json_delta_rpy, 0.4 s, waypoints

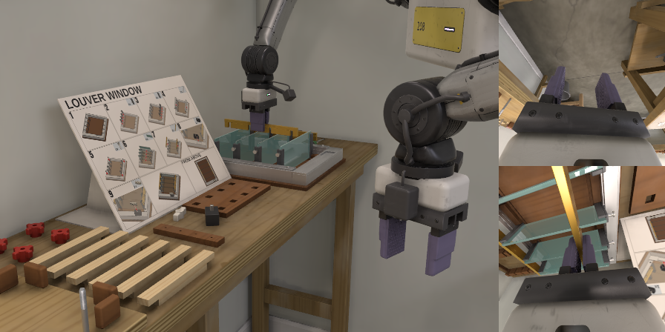R 349 -466 130, 0 -1 -100, 61 79 0, 8. L 266 401 160, 0 1 -100, -57 82 1, 52. Base. Camera 527 1003 453, -10 -95 -28, -99 10 0

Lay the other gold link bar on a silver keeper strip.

{"right": {"position": {"x": 33.7, "y": 29.0, "z": -3.8}, "rotation": {"roll": 0.4, "pitch": 0.0, "yaw": 4.1}, "grip": 0.00}, "left": {"position": {"x": 0.1, "y": 0.0, "z": 0.3}, "rotation": {"roll": -0.1, "pitch": 0.0, "yaw": 0.0}}, "base": {"forward": 0.1, "left": 0.1, "turn_left": 0.0}}
